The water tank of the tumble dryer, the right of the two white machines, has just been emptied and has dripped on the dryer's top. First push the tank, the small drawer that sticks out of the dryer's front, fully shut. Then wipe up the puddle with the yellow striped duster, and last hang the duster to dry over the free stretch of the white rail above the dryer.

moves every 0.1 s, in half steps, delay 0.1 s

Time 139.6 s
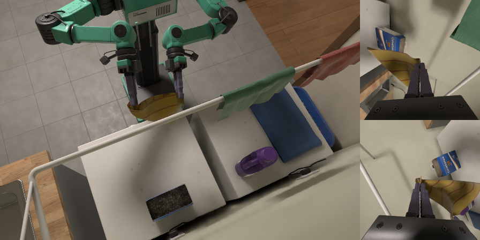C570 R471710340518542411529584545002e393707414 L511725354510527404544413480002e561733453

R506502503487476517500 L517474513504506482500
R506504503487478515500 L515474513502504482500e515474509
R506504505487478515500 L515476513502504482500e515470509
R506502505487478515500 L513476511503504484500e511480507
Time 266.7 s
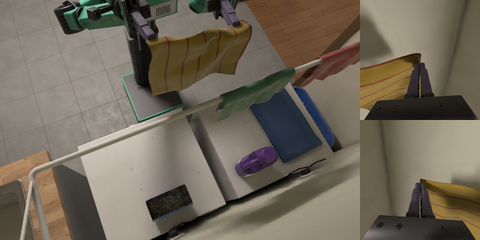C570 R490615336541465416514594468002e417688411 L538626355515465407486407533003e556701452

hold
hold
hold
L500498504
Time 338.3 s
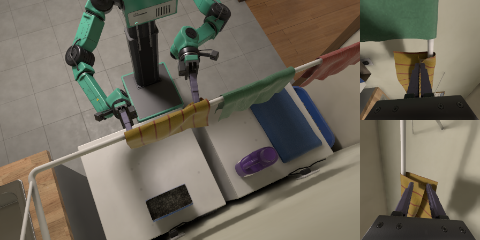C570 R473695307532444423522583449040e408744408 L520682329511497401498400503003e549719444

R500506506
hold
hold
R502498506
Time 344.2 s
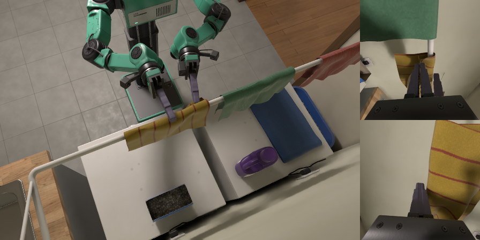C570 R502666311538483409507598484000e432722399 L520682329511497401499400503003e549719444

R500500504
R500502504
hold
R500502504
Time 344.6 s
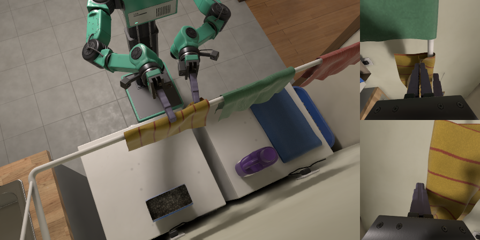C570 R502667311538483409507598484000e432723399 L520682329511497401499400503003e549719444

hold
R500502506
hold
R500502504
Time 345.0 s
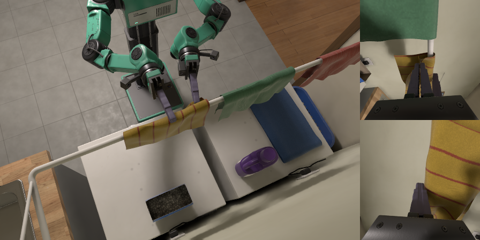C570 R502668312538482409507598484000e432723399 L520682329511497401499400503003e549719444

R500504502
R500506502
hold
R500500502500500500500
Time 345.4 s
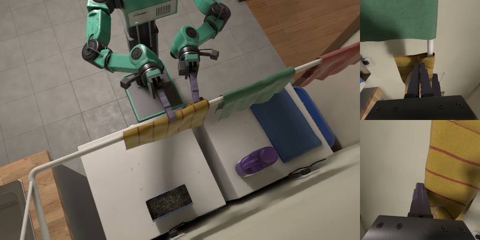C570 R502668312538482409507598483000e431724399 L520682330511497401499400503003e549719444

hold
R500500500
R500500500
hold
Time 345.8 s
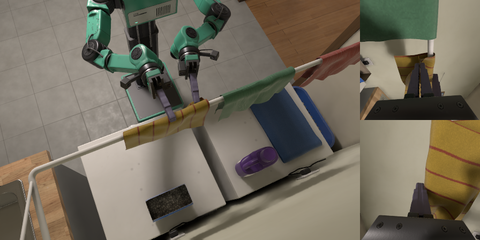C570 R502668312538482409507598483000e431724399 L520682329511497401499400503003e549719444

hold
hold
hold
hold
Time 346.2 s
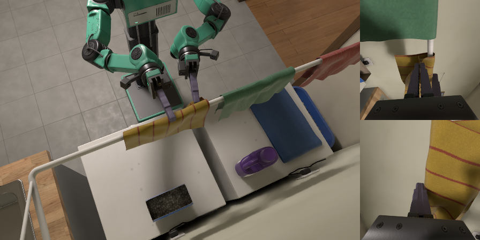C570 R502668312538482409507598483000e432724399 L520682329511497401499400503003e549719444

hold
hold
hold
hold
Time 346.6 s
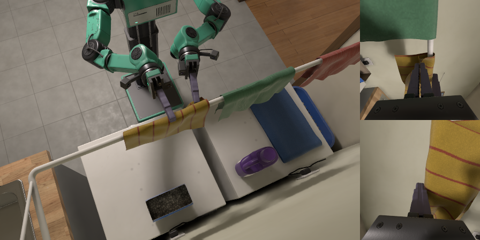C570 R502668312538482409507598483000e432724399 L520682329511497401499400503003e549719444

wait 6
R500502500502500500500
hold
R502502500500498500500
R504502498500496500500
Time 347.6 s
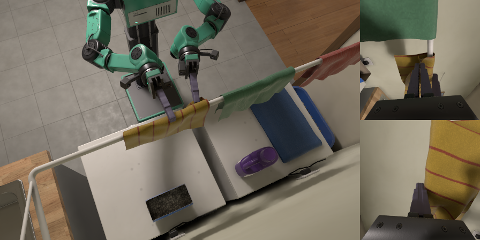C570 R502668312538482409507598484000e431723399 L520682330511497401499400503003e549719444

R502502496500494500500
R504502496500494500500
R504502496502494500500
R503502494502494502500
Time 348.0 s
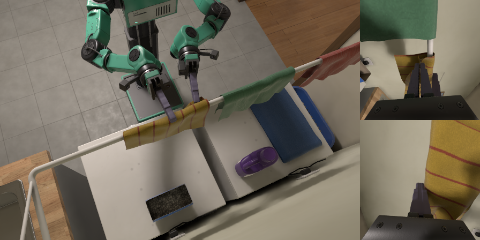C570 R503668311542482411508598484000e431723399 L520682330511497401499400503003e549719444

R503502494500494502500
R503502494500494500500
hold
hold
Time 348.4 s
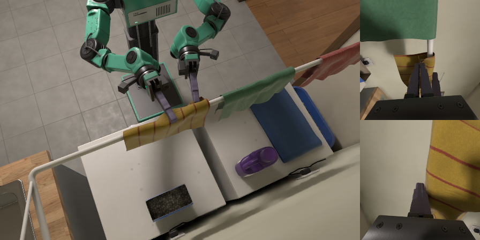C570 R503667310546482413508598484000e430723399 L520682330511497401499400503003e549719444

hold
hold
hold
hold
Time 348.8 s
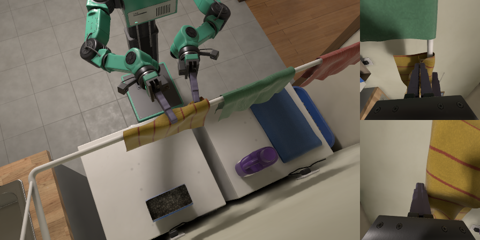C570 R503667310546482413508598485000e430723399 L520682330511497401499400503003e549719444

hold
hold
hold
hold
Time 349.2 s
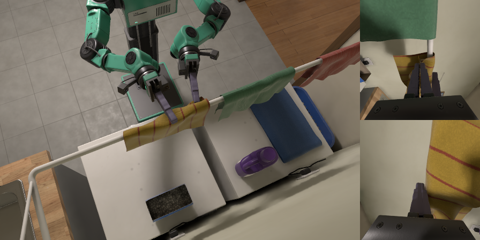C570 R503667310546482413508598485000e430723399 L520682330511497401499400503003e549719444

hold
hold
hold
hold
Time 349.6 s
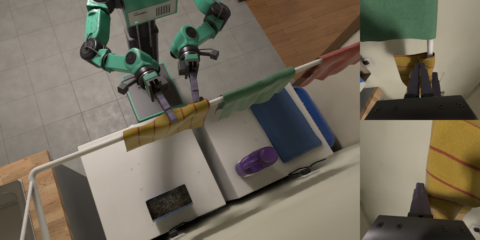C570 R503667310546482413508598485000e430723399 L520682330511497401499400503003e549719444

hold
hold
hold
hold
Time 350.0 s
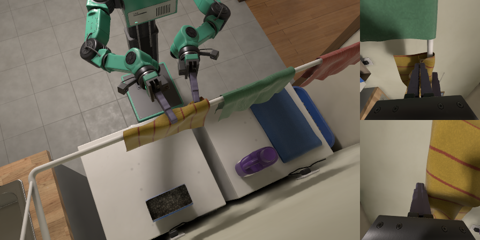C570 R503667310546482413508598485000e430723399 L520682330511497401499400503003e549719444

hold
hold
L502504500500500500511
L502508500500500500523
L500514500
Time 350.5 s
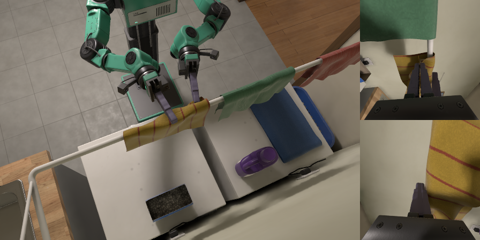C570 R503667310546482413508598485000e430723399 L520683330511497401499400503017e549720444

L500518502500500500511
L500522502
L500526504500500500504
L500528506
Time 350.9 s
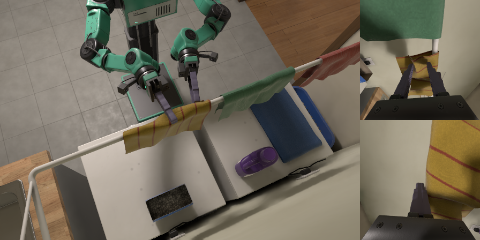C570 R503667310546482413508598485000e430723399 L520687330511496401499400503040e550723444

L501530508
L501532510
L499532514
L500530520
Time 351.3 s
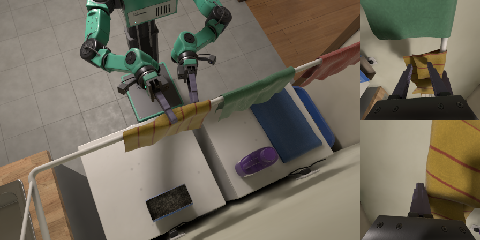C570 R503667310546482413508598485000e430723399 L520694332511496401499400504040e552728446

L498528524
L497522532
L497516536
L497510536
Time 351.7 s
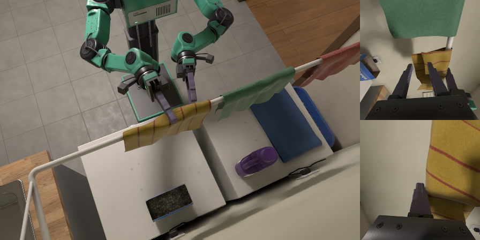C570 R503667310546482413508598485000e430723399 L519699338511496401499400504040e556733449

L499504530
L499500516
hold
L500500500
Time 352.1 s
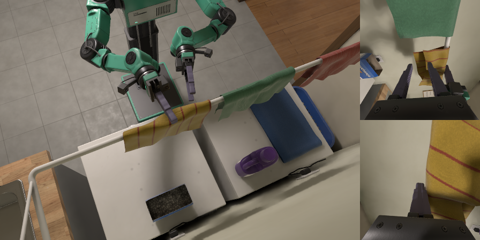C570 R503667310546482413508598485000e430723399 L519700344511496401499400504040e558734451

hold
hold
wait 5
R502504496
R503502494
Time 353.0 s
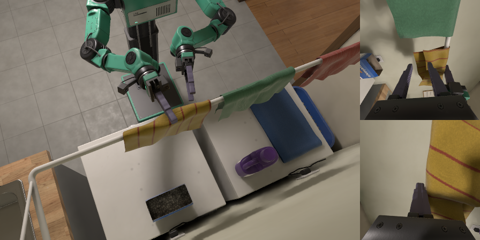C570 R503667310546482413508598485000e430723399 L519700344511496401499400503040e558734451

R503502494
R503502494
R503500494
R502498496
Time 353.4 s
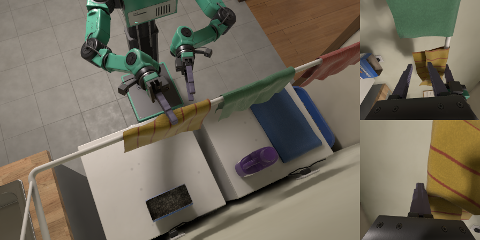C570 R504667309546482413508598485000e431722399 L519700344511496401499400503040e558734451

R502494500
R500492502
R500488504
R499486506
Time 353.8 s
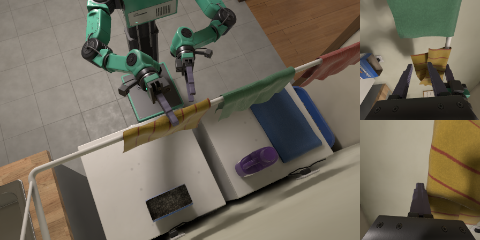C570 R504666308546483413508599485000e432721399 L519700343511497401499400503040e558734451

R499486508
R499488506
R500492504
hold
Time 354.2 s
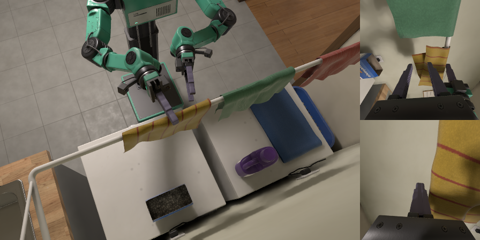C570 R504664309546483413508598485000e432719399 L519700343511496401499400503040e558734451

hold
hold
hold
hold
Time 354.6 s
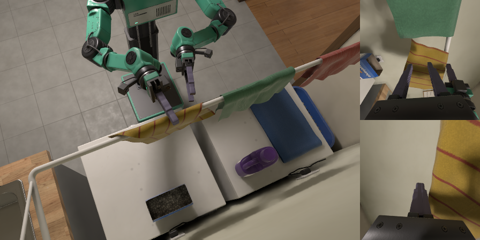C570 R504664308546483413508598485000e432719399 L519700343511497401499400503040e558734451

hold
hold
hold
hold
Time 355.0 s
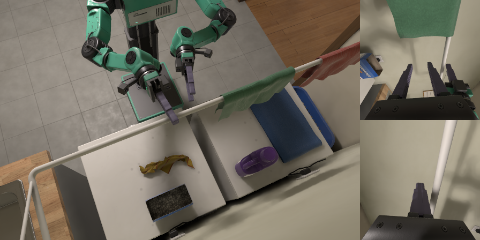C570 R504664309546483413508598485000e432720399 L519700343511497401499400503040e558734451

hold
hold
hold
hold
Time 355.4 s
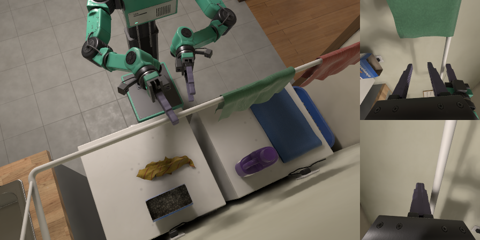C570 R504664309546483413508598485000e432720399 L519700343511497401499400503040e558734451

R487498531504500502510 L514496525502500502500
R473498560510502505520 L528496550504502502500
R461502584517504507500 L536494569506504501500e552496546
R458508594523504506519 L543492581506504503500e557492555
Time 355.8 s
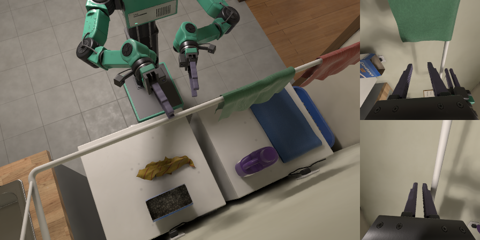C570 R499665318545490411506599492020e424720399 L524700351509500400500400500040e565734457

R462528579528504500500 L547492584506502503500
R470548555532506493510 L549494580508502503500
R476562530535508489500 L548496572508504503500
R481568518535508487510 L546498566508504503500
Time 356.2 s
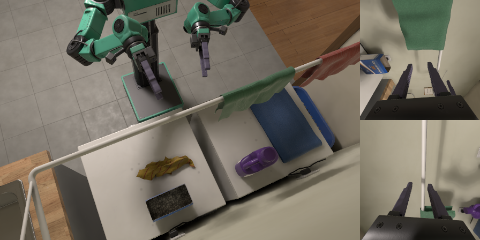C570 R492674332542508409510599514042e418722400 L534698369506505400503400496040e577733472

R483566517533508487500 L537498557
R484564519533508485510 L524496544504500502500
R482564522533508485500e490512503 L510496525
R482564520533508485511 L501498510
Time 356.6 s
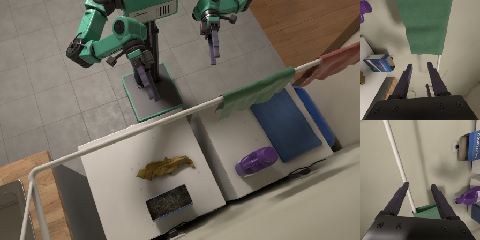C570 R489688335538526411522591536062e415726401 L540698378505508400504400492040e581731483

R483566515531510485500
R487570511531512485508
R491570511531512483500
R493570511529514484500
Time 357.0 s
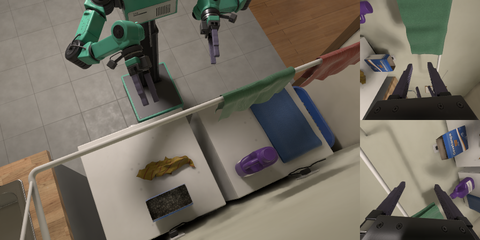C570 R486704338536542416536577553080e413731402 L540698378506508400504400492040e581731483

R493570509527516484500
R495572506527516484500
R496574502525518484500
R498576498525520484500
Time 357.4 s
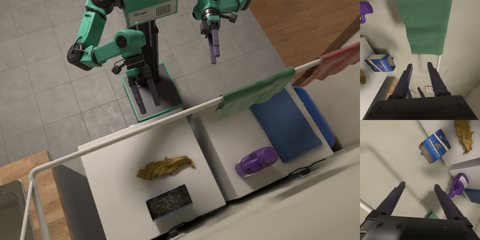C570 R485720339531553422552559561080e413737403 L540698378506508400504400492040e581731483

R502576496523520482500
R504574496523520482500
R504574496523522482500
R502574496523522484500e506522505
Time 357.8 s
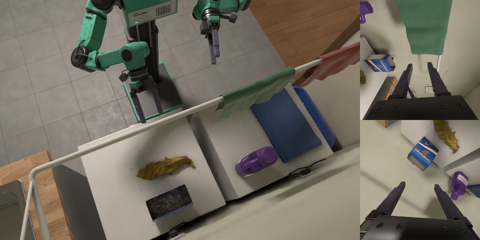C570 R485737337527563427569540560080e415744405 L540698378506508400504400492040e581731483

R502574496521522484500
R501574494521522482500
R504574496523522482500
R502574496523522482500
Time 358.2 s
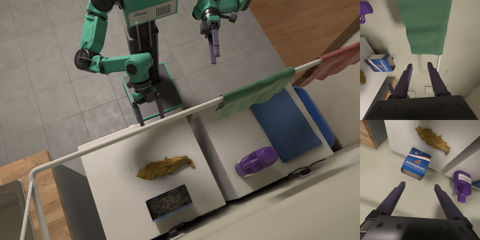C570 R486754335524571434582521553080e417749407 L540698378506508400504400492040e581731483

R504574496521520482500
R504570496521520484500
R502556498517516487500
R502540500511512491500
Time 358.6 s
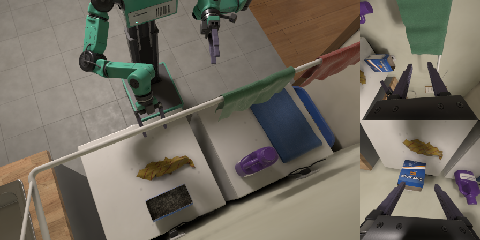C570 R487769334524578442591503542080e419754409 L540698378506508400504400492040e581731483

R500522502506506496500
R498506502502502498500
hold
hold
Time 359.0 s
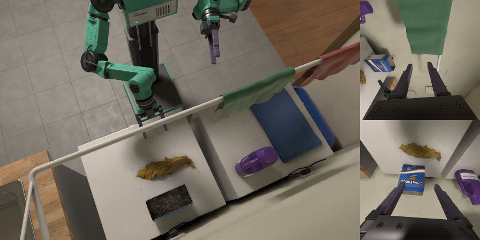C570 R487772334524579444592500539080e420755410 L540698378506508400504400492040e581731483

hold
hold
R498498500 L498498500
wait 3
R498500502 L498502504
